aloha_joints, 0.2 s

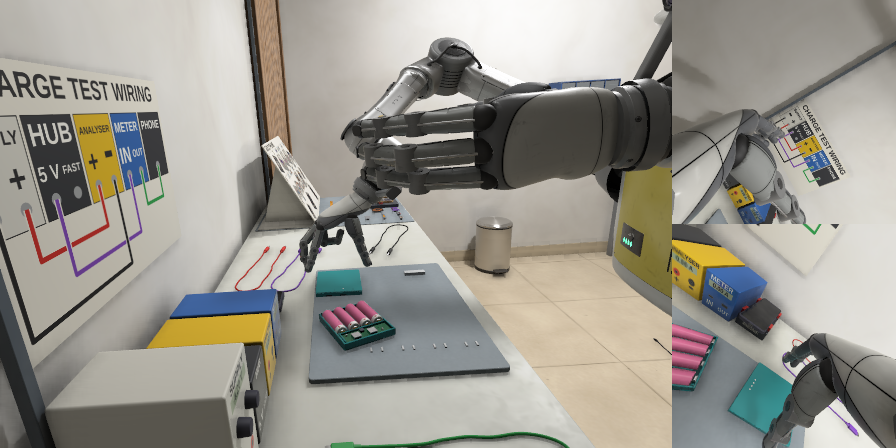R joints 116 52 -115 102 -104 43 -104, 644 -100 58, 3 0 -100, 99 13 3, 104, tips 9 -10 133, 26 111 135, 7 112 135, -11 43 71. L joints 34 62 25 143 -129 88 -43, 510 268 346, 75 -66 2, -66 -74 16, 104, tips 9 10 133, 25 -112 135, 6 -113 135, -11 -113 131. Torso joints 598. Base. Camera 535 641 364, 14 -95 -28, -99 -13 -6
[0.594, 1.078, 0.428, 2.498, -2.251, 1.537, -0.746, 1.00, 0.009, 0.010, 0.133, 0.025, -0.112, 0.135, 0.006, -0.113, 0.135, -0.011, -0.113, 0.131, 2.023, 0.904, -2.008, 1.772, -1.823, 0.758, -1.810, 1.00, 0.009, -0.010, 0.133, 0.026, 0.111, 0.135, 0.007, 0.112, 0.135, -0.011, 0.043, 0.071, 0.598, 0.000, 0.000, 0.000]

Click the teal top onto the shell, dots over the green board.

[0.594, 1.078, 0.427, 2.497, -2.251, 1.537, -0.746, 1.00, 0.009, 0.010, 0.133, 0.025, -0.112, 0.135, 0.006, -0.113, 0.135, -0.011, -0.113, 0.131, 2.011, 0.898, -2.009, 1.772, -1.842, 0.754, -1.793, 1.00, 0.009, -0.010, 0.133, 0.025, 0.112, 0.135, 0.007, 0.112, 0.135, -0.011, 0.044, 0.071, 0.598, 0.000, 0.000, 0.000]
